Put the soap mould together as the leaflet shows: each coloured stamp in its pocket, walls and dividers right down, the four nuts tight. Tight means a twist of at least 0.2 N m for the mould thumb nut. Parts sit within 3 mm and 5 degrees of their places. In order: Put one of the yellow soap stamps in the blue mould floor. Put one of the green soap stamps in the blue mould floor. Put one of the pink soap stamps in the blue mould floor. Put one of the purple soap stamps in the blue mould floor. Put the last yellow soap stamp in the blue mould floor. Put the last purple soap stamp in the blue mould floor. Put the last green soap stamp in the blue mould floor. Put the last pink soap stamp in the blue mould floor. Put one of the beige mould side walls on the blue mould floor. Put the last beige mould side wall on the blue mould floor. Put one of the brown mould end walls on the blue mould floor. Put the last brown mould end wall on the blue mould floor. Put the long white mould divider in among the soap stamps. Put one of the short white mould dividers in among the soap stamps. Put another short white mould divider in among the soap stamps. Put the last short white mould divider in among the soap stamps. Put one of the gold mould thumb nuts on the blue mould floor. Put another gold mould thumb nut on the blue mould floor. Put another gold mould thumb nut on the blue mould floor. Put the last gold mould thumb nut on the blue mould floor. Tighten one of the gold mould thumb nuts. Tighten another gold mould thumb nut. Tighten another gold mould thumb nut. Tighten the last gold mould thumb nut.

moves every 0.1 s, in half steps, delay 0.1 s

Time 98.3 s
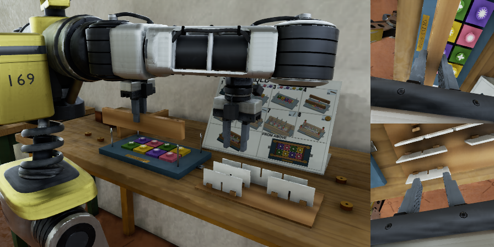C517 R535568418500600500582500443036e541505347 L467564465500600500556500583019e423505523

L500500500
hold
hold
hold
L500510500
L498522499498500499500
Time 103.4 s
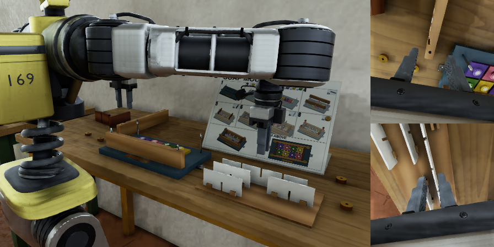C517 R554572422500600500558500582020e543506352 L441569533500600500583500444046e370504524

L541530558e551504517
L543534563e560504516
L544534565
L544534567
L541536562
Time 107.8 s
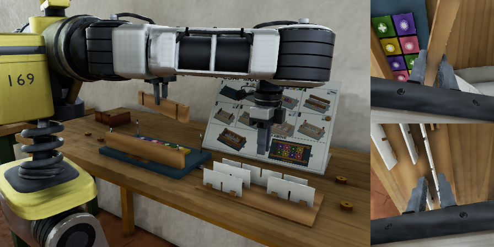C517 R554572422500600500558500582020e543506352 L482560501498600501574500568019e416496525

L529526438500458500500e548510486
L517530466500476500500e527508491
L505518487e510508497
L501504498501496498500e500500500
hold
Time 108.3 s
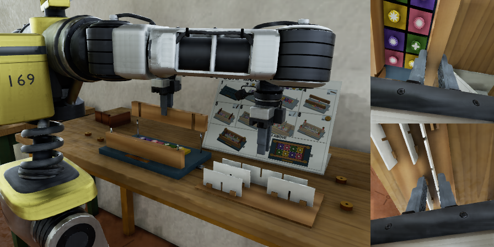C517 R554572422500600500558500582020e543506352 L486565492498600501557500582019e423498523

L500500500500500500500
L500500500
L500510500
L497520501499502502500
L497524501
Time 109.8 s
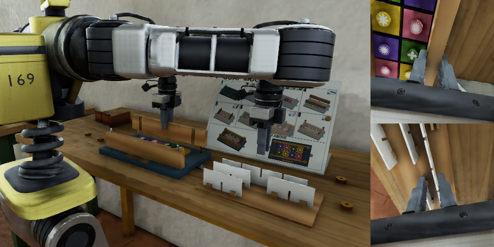C517 R554572422500600500558500582020e543506352 L486581492498600501558501582019e425506522

L500532500
L499522502
L499512502
L499504502500500500516
hold
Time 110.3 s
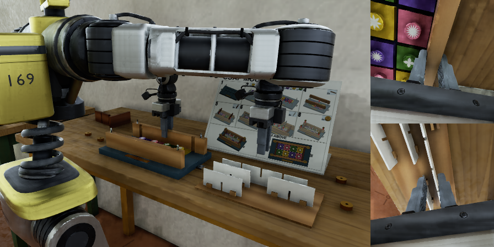C517 R554572422500600500558500582020e543506352 L486586492498600500558501582019e425509522

hold
L499500497
L501496498
L500480500
L499462502
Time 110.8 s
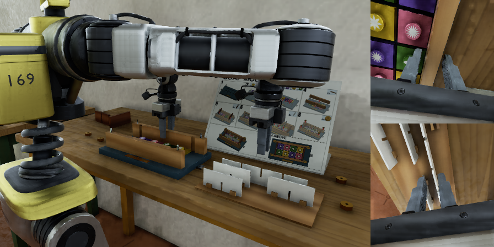C517 R554572422500600500558500582020e543506352 L486585492498600501558501582035e425509522

L490446509
L477442521500502500500
L456456545500504500500
L434476565500504500500
L423488576500504500500
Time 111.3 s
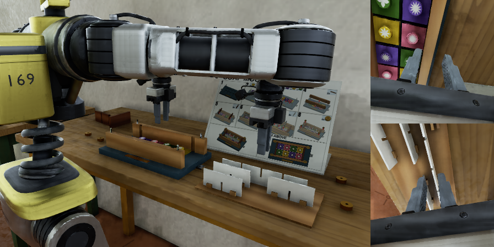C517 R554573422500600500558500582020e543506352 L478573501498600501559500581035e413502526

L420492579500504500500e403490514
L420494579500504500500e406490506
L422494578500504500500
L422494578500504500500
L422494578500504500500
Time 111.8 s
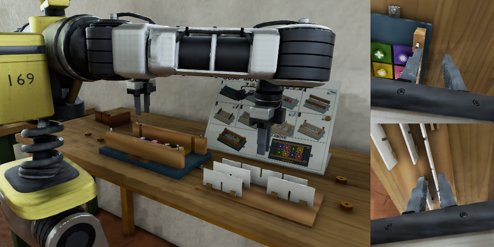C517 R554573422500600500558500582020e543506352 L459571520499600501562500578035e392501528

L420494579500504500500
L420494577500506500500
L422496578
L422496578500504500500
L422494580500504500500
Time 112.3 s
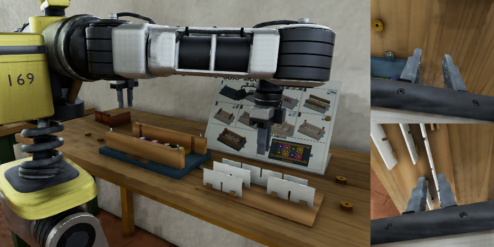C517 R554572422500600500558500582020e543506352 L438570542500600500565500576035e371503525

L422494578500504500500
L422496578500504500500
L422500578500506500500
L424504574e488498491
L430510568500504500500e495498496
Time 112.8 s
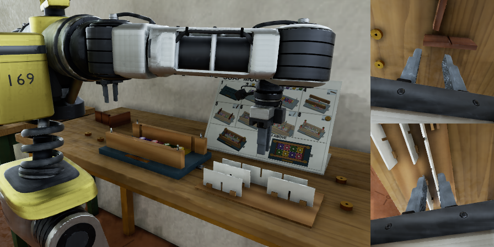C517 R554572422500600500558500582020e543506352 L418569563500600500568500573035e361504520

L452518550
L472524530502502501500
L489516513
hold
hold
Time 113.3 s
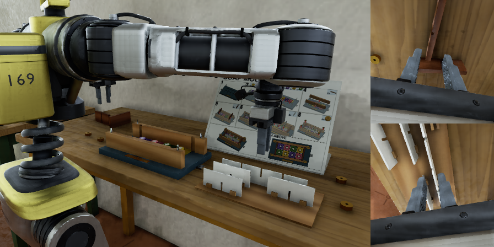C517 R554572422500600500558500582020e543506352 L409573572500600500570500572035e360504520

L501500498
L501504498
L500522500
L498542499
L498558499
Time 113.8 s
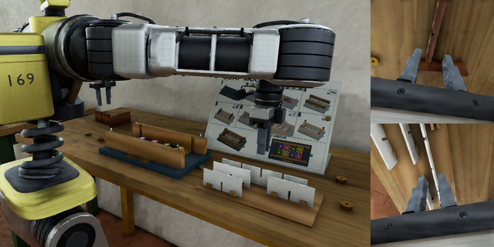C517 R554572422500600500558500582020e543506352 L409577572500600500570500572035e361505521

L500566500
L500560500
L500544500
L500522500
L500508500
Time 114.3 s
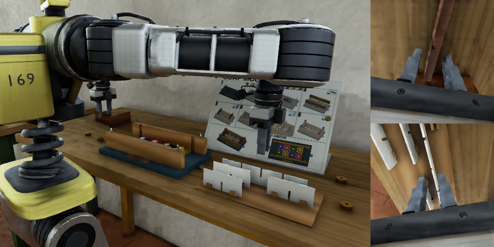C517 R554572422500600500558500582020e543506352 L408590572500600500570500572035e364508522

hold
hold
L500498500500500500464
hold
hold
hold
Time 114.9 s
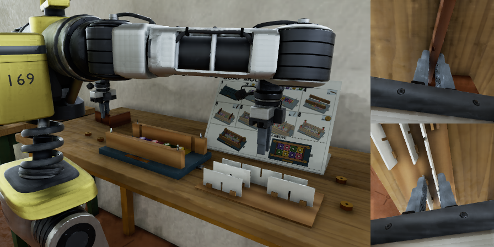C517 R554572422500600500558500582020e543506352 L408590572500600500570500572011e364508522

L500498500
L500488500
L500476500
L500470500
L500472500
L500482500
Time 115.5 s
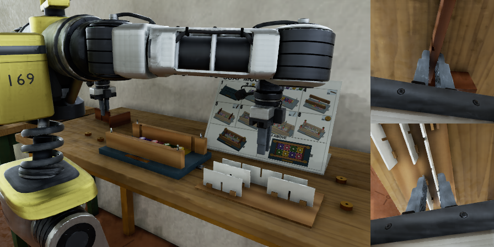C517 R554572422500600500558500582020e543506352 L408585572500600500570500572011e362507521

hold
hold
hold
L501480498
L501454496500498500500
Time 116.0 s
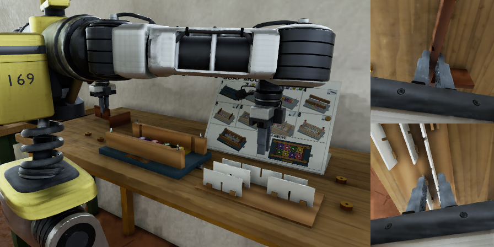C517 R554572422500600500558500582020e543506352 L408584572500600500570500572011e362507521

L508426490500492500500
L517410476500484500500
L531412456500468500500
L543426435499454502500
L555450420497444501500e497486497
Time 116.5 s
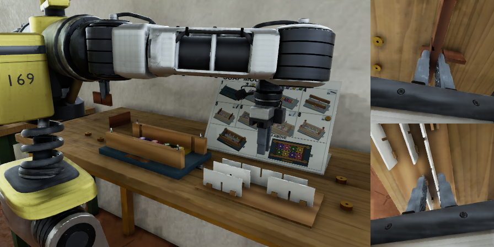C517 R554572422500600500558500582020e543506352 L413564565500600500556499583011e358504519

L561470409498438499500e503486499
L565486404498434499500
L565496404500432500500
L567500405500432500500
L567500405498432499500
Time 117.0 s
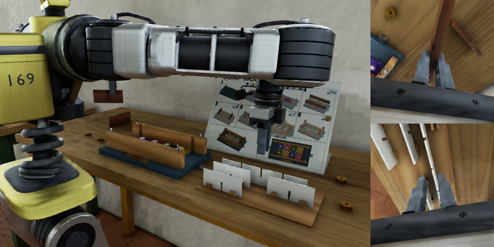C517 R554572422500600500558500582020e543506352 L429558541500600501501499600011e359501520

L567500403498432499500
L565502404498432499500e556486523
L565506404500432500500e564482523
L564510406500432500500e575486523
L560524411500436500500e580494521
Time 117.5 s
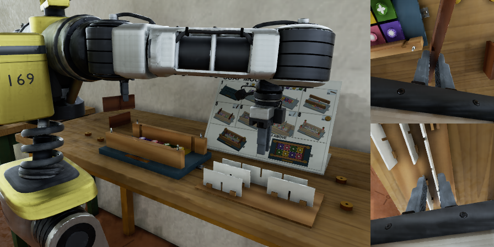C517 R554573422500600500558500582020e543506352 L446558515500600501443499582011e373498525

L552536423498444499500e580502514
L533542450498462499500e557508508
L515540476498482499500
L505526493501494498500
hold
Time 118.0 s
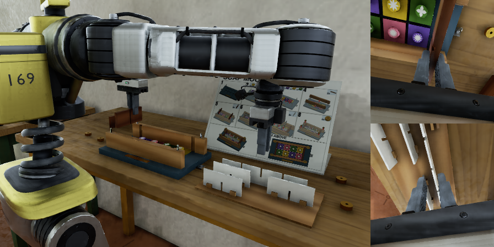C517 R554573422500600500558500582020e543506352 L455568501500600500418500558011e390499528

L500500500500500500500
hold
L500502500
L500512500
L498522499
L498524499
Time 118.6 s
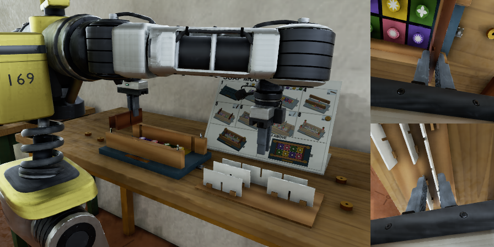C517 R554572422500600500558500582020e543506352 L455569501500600500418500558011e390500528

L500520500
L502512501
hold
hold
L500500500
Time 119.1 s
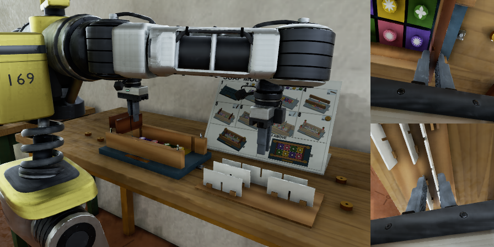C517 R554572422500600500558500582020e543506352 L455573501500600500418500558011e391502528

L500502500
L500516500
L500532500
L500542500
L498544499
L498538499
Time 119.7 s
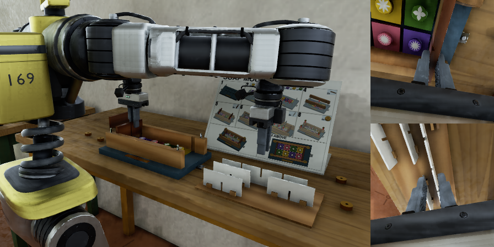C517 R554572422500600500558500582020e543506352 L455582501500600500418500558011e392506529

L499526502
L499514502
L500504500500500500517
hold
hold
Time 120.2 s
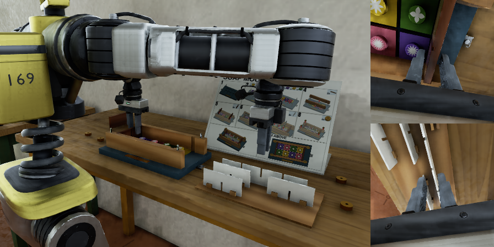C517 R554572422500600500558500582020e543506352 L455585501500600500418500557028e393507528

hold
L500496500
L500480500
L499460502
Re501500498 L496442511e481468499
L490436528
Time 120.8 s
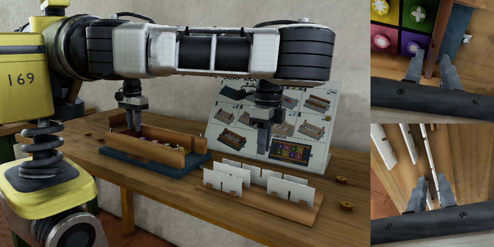C517 R554572422500600500558500582020e543506352 L455581501500600500418500558028e392506528

L479450558
L470470589
L462486603
L461494605500500500510
L461496605
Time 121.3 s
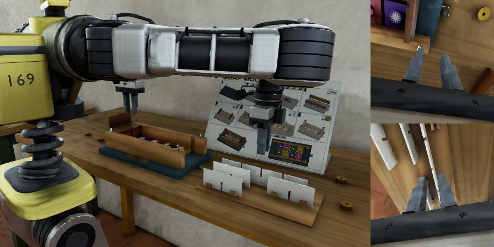C517 R554572422500600500558500582020e543506352 L448570521500600499418500558028e376502526

L463498606e471500492
L463498606e485494494
L461498605
L461498605
L461500605
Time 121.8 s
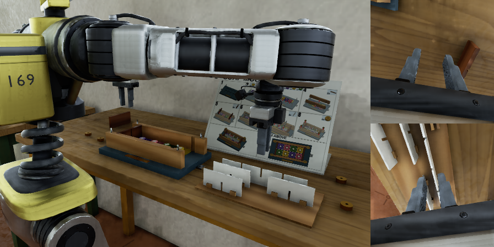C517 R554573422500600500558500582020e543507352 L440569546500600499418501558038e372501525

L465504602
L468508593
L477516568
L487520542
L495514519
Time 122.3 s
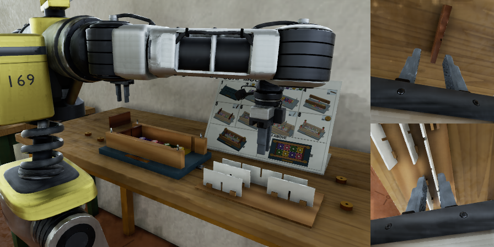C517 R554572422500600500558500582020e543507352 L431571571500600499418501558038e376503526

hold
hold
hold
L500522500
L500544500
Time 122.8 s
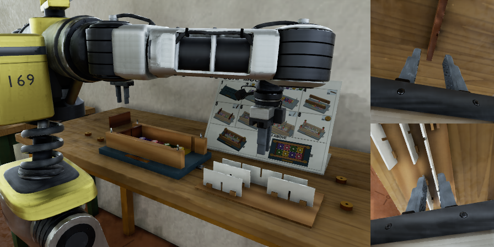C517 R554572422500600500558500582020e543507352 L430573574500600500418500558038e378504527

L500562500
L500566500
L500558500
L500544500
L500524500
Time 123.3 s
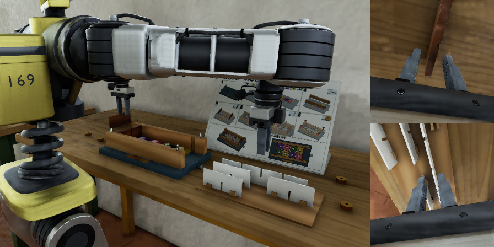C517 R554572422500600500558500582020e543507352 L430587574500600499418500558038e380509527

hold
hold
L501500498500500500462
L500500500
hold
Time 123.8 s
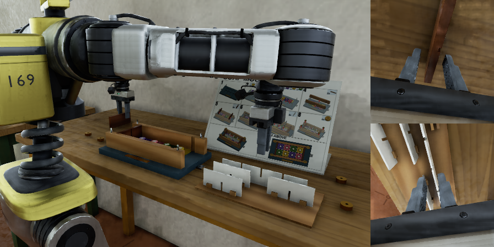C517 R554572422500600500558500582020e543507352 L430590573500600500418500558033e381510527

hold
L500498500
L500486500
L500474500
L500470500
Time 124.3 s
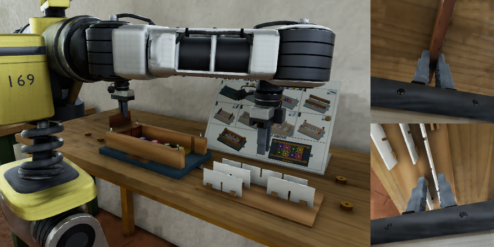C517 R554572422500600500558500582020e543507352 L430588574500600500418500558011e380509527

L500472500e497484501
L500484500
L500494500
hold
hold
L501480498
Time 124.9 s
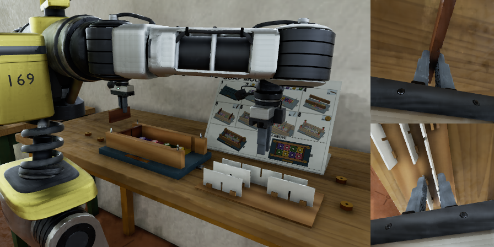C517 R554573422500600500558500582020e543506352 L430584574500600500418500558011e380507527

L504458495
L512434485
L522424470
L538430448
L551448429
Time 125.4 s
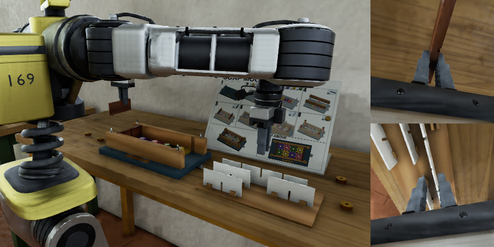C517 R554572422500600500558500582020e543506352 L433572570500600500418500558011e377503526

L557468419
L561480416e516488504
L564490413e526486505
L564496413e534486506
L562498412
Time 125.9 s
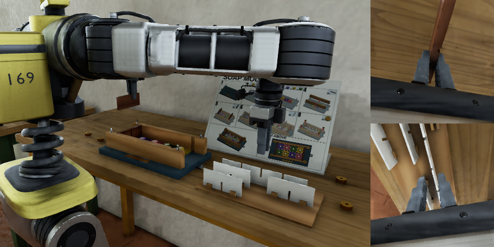C517 R554572422500600500558500582020e543506352 L447563549500600500418500558011e379499527

L564496413
L564498413
L564500413
L562498412
L562496412
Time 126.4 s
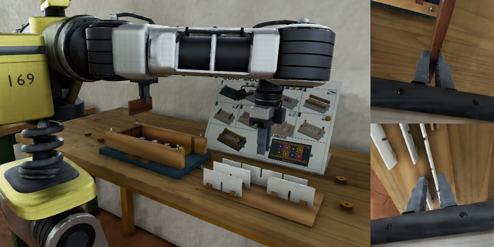C517 R554572422500600500558500582020e543506352 L464563526500600500418500558011e393498528

L562498412e577492494
L563498415e583488488
L563498415
L564498413
L562498412
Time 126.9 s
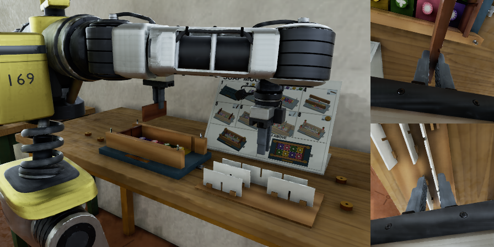C517 R554573422500600500558500582020e543506352 L482562500500600500418500558011e418495524

L562498412
L563498415
L563502415
L560508418
L553514426
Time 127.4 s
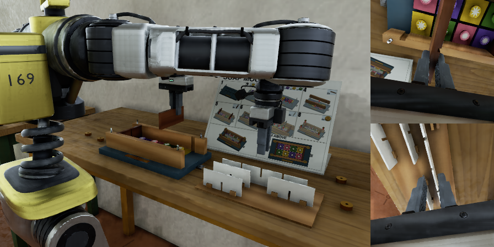C517 R554572422500600500558500582020e543506352 L498562476500600500418500558011e440496513

L536522447
L522526470
L509518488
hold
hold
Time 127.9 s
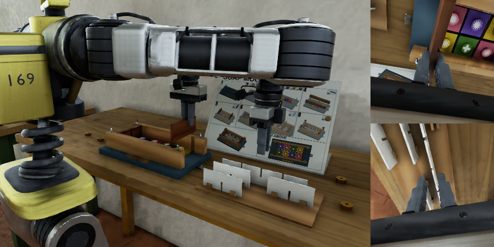C517 R554572422500600500558500582020e543506352 L505567466500600500418500558011e447499507

hold
hold
R500520500 L500512500
R500540500 L500524500
R500558500 L500528500
R500562500 L500522500
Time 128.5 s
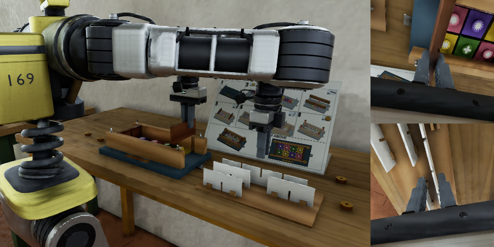C517 R554577422500600500558500582020e543508352 L505570466500600500418500558011e447501507

R498556499 L498514499
R500540500
R500522500
hold
hold
